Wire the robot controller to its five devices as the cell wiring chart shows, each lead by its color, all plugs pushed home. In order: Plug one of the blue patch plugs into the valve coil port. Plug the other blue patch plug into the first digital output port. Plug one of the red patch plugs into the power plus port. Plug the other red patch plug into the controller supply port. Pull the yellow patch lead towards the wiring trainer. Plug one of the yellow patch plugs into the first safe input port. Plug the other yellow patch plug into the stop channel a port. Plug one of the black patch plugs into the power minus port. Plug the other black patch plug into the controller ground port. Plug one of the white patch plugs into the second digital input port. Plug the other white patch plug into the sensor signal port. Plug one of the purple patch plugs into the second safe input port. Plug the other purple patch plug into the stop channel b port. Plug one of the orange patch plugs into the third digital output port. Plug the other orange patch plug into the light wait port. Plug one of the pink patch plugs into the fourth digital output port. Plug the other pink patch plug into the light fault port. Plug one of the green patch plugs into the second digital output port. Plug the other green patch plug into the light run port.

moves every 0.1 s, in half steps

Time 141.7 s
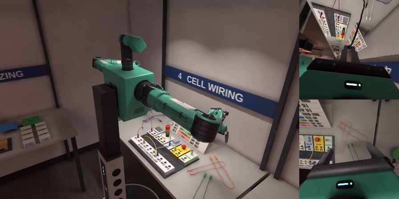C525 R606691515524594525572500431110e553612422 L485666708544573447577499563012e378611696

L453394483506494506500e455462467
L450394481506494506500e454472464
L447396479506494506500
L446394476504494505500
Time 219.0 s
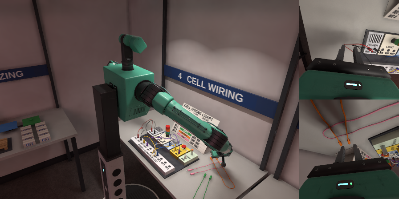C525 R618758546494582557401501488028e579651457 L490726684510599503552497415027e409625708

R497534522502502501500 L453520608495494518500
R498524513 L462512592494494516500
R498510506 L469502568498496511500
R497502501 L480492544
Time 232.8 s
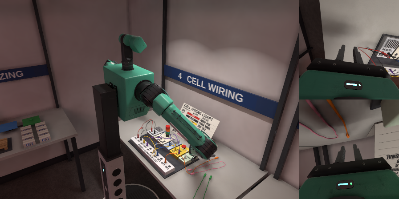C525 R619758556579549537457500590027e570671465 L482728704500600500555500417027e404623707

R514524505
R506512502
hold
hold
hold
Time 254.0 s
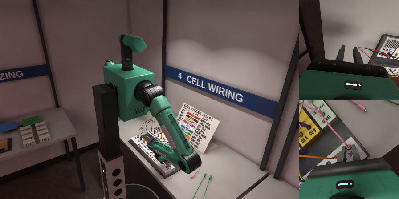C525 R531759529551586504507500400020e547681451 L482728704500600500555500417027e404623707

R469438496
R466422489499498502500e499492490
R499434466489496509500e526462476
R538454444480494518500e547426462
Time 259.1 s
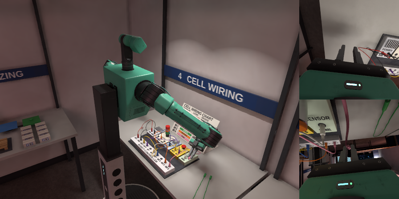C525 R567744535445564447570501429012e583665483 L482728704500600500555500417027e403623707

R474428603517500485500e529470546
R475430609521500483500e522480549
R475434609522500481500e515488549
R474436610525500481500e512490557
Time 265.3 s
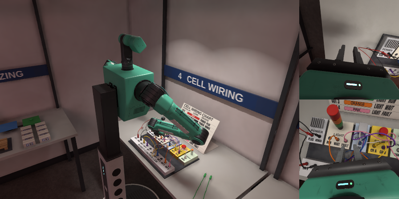C525 R525738590538581546582494443027e575680506 L482728705500600500555500417027e404623707

R545444422482448466500e565416457
R550456425482444462500e559410455
R552464427484444460500e545418434
R549472431481446461500e522438404
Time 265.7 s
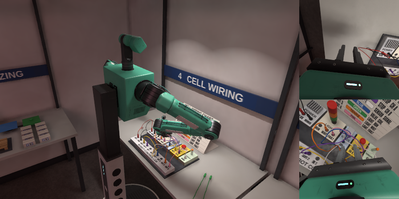C525 R536728574539576551592465483027e587662494 L482728705500600500555500417027e404623707

R546478432479446459500e502450383
R547484433480446458500e488452371
R548488436483446457500e476448371
R548492436481448456500e466448376
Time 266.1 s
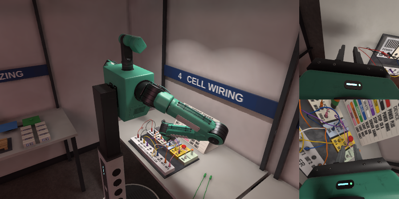C525 R546724560540572556575439525027e585651468 L482728704500600500555500417027e403623707

R546496435481448456500e461444387
R548502436482448454500e457442399
R547506438481450453500e459444417
R545512436481452453500e458452430
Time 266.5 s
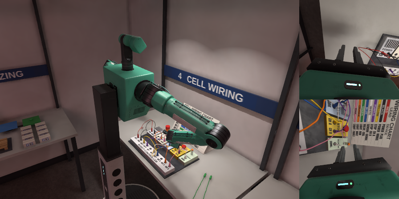C525 R556725546541567562535426558027e575639446 L482728704500600500555500417027e404623707

R545516436481454453500e461456440
R545520436480454451500
R543522440480454451500
R544530438479454449500
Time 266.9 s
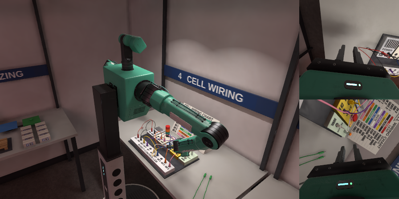C525 R566729533542562566484433572027e568630435 L482728704500600500555500417027e404623707

R547534438480458451500
R547540438481458449500
R544546438480458448500
R542554441480460448500
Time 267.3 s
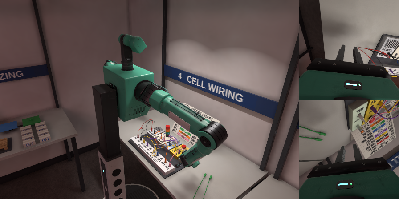C525 R575737521542557571444455570027e566628432 L482728704500600500555500417027e404623707

R544560445480462448500
R543562454482466452500
R541560465485472458500
R533560476491484474500
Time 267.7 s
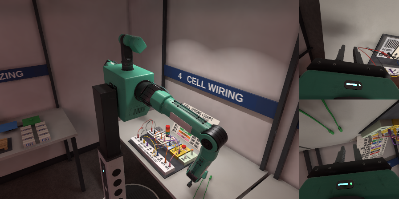C525 R586752509543551575415495552027e569636438 L482728704500600500555500417027e404623707

R525554488495494489500
R517542497e500538517
R508528503e496530509
R502512501500502500500e498514503
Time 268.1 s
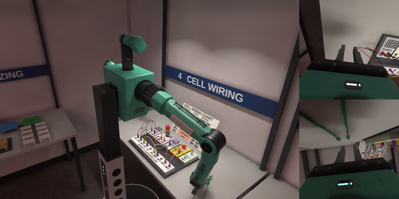C525 R590762508543551575413500549027e570644442 L482728704500600500555500417027e404623707

hold
R498498499
hold
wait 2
R507504514
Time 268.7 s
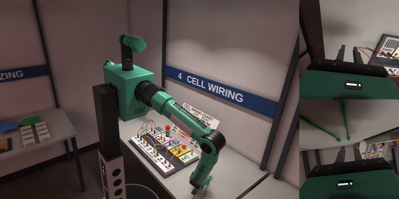C525 R590762508543550575413500550027e570645442 L482728704500600500555500417027e404623707

R517512528500502500500
R518520534500504500500
R514526529500504500500
R507526519
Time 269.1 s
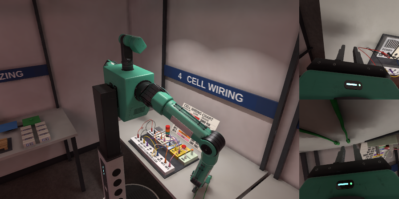C525 R594766515545550574414500551027e571650446 L482728704500600500555500417027e404623707

R501522506
R498514499
R498508499501502498473
R500504500
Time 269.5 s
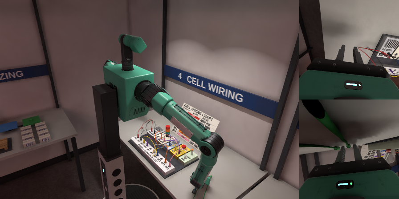C525 R594770516545550574415500552019e571654449 L482728704500600500555500417027e404623707

R500502500500500500500
hold
R498500499
hold
hold
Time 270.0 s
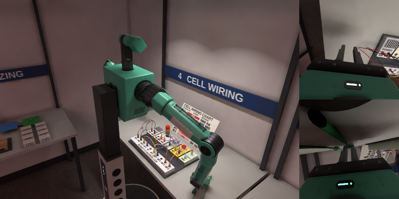C525 R594770516545550574415500552012e571654449 L482728704500600500555500417027e404623707

R497478501
R492454502
R478430504
R462414510502502504500
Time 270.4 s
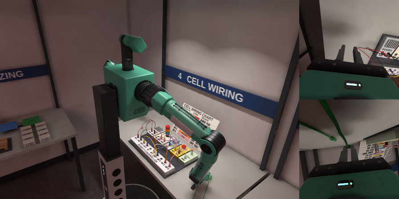C525 R591759517545550573415500553012e570647444 L482728704500600500555500417027e404623707

R440406517508512520500
R424404526515522539500e484436460
R421414531520530549500
R425428536520534552500
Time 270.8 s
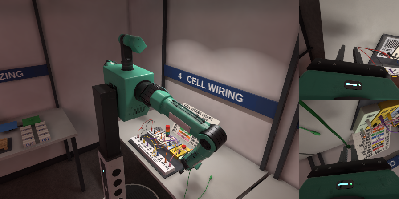C525 R576740523543555571431470566012e566633434 L482728704500600500555500417027e404623707

R426442542519536554500
R427452547519538554500
R430462550517538553500
R435470550517540553500
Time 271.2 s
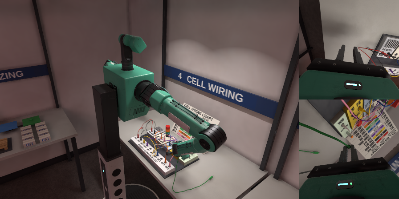C525 R561730533539563567471439574012e565632433 L482728704500600500555500417027e404623707

R439476551517542550500
R443478553517542550500
R445482552515542549500e524546540
R445484550515544549500
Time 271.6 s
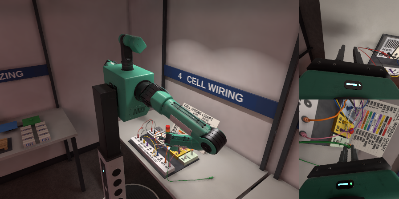C525 R548726545536569563520428567012e569641440 L482728704500600500555500417027e404623707

R445490545514546548500
R443494541514546548500
R442498536512548547500
R445500531510550546500
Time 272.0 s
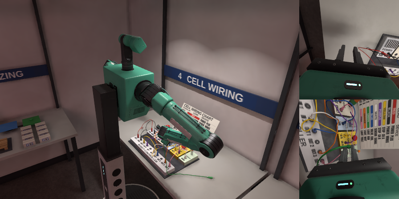C525 R536725554532575558566439544012e571655449 L482728704500600500555500417027e404623707

R449502526511550544500e492562540
R451504520511550544500
R453508509510552543500
R454512500510552543500
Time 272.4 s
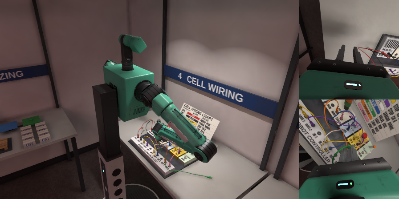C525 R526727558528580552593463508012e567668456 L482728704500600500555500417027e404623707

R456516487509552540500
R459520475506554541500
R464526464508556539500e465512477
R470538455505552535500
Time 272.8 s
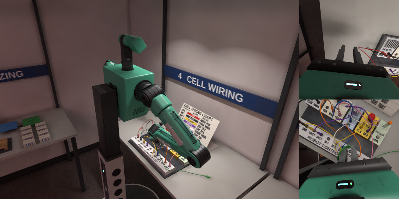C525 R518731554524585547595489471012e559674452 L482728704500600500555500417027e404623707

R476558453503534524500
R483572457502514511500
R492570473
R499560490
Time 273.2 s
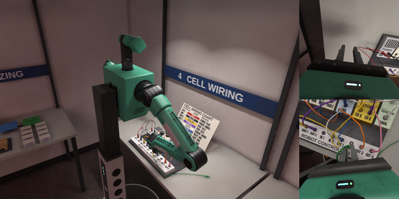C525 R515747545522587545590500456012e553673447 L482728704500600500555500417027e404623707

R503540502e501510513
R505522503
R510512507
R512510508
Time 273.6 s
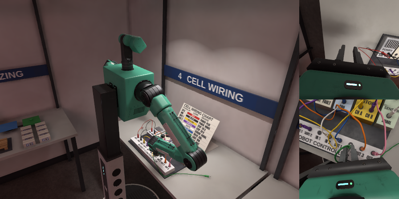C525 R517752547522587545590500457012e553675449 L482728704500600500555500417027e404623707

R512508508
R508504506
R506502502
R503502499
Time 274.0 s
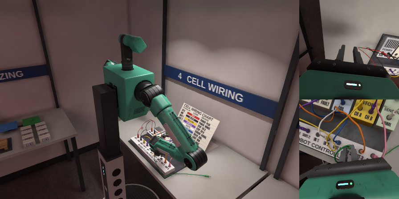C525 R518753548522587545590500457012e554675450 L482728704500600500555500417027e404623707

hold
hold
hold
R500504500
R500508500
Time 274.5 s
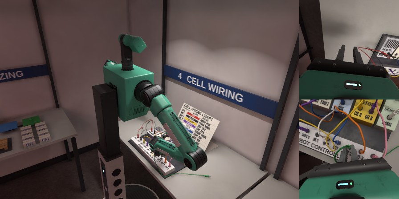C525 R519754549522587545590500457012e554676450 L482728704500600500555500417027e404623707

R499510497
R499512497
R498512499
R497508498
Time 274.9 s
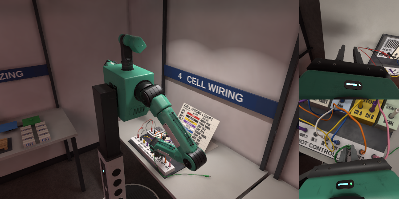C525 R518756548522587545590500457012e553676450 L482728704500600500555500417027e404623707

R499506497
hold
hold
R499502497
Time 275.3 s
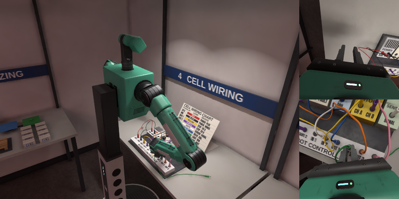C525 R518757548522587545590500457012e553676450 L482728704500600500555500417027e404623707

R499506497
R501510498
R500514500
R500514500
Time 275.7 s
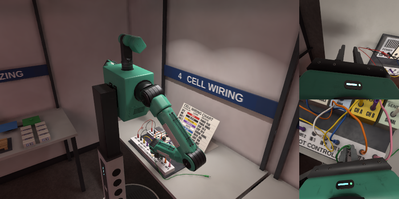C525 R518758549522586545590500457012e553677451 L482728704500600500555500417027e404623707

R500518500
R499520497
R499516497
R499512497497500501514
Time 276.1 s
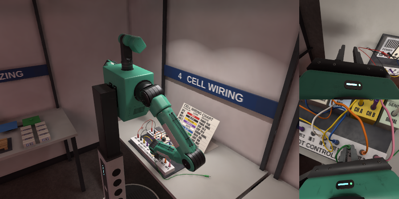C525 R518760549522586546590500457012e552677451 L482728704500600500555500417027e404623707

R499508497497500501508
R499502497
Re507502507
hold
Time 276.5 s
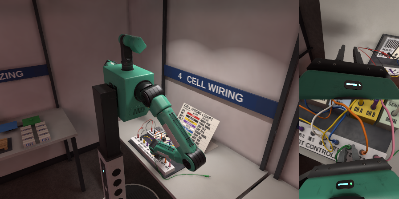C525 R519760548522586546590500457020e553678451 L482728704500600500555500417027e404623707

hold
hold
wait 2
R494480491
R491460482500500500507
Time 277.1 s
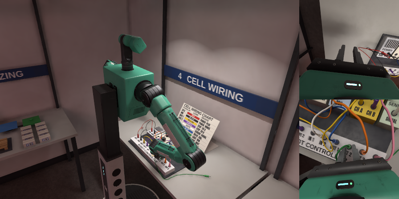C525 R518759548522586545590500457020e553677451 L482728704500600500555500417027e404623707

R486434467
R487416458499500497500e509454462
R511422459496492481500
R540440462492480461500
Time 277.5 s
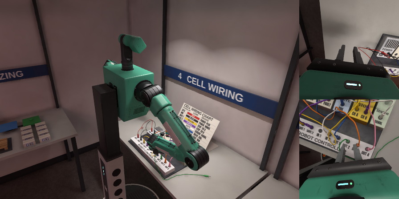C525 R517743540526586544591494459027e554669443 L482728704500600500555500417027e404623707

R555462469489474449500
R558476474484472441500
R557484476478472439500
R557490476474474439500
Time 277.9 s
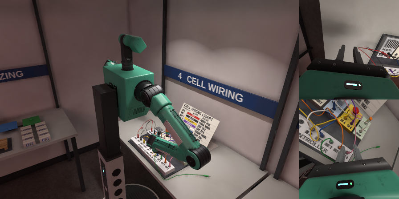C525 R530736534550575542586453482027e555665441 L482728704500600500555500417027e404623707

R556496478467476442500e506512516
R556498478462478445500e510514521
R562502476455480448500
R562508476452482453500
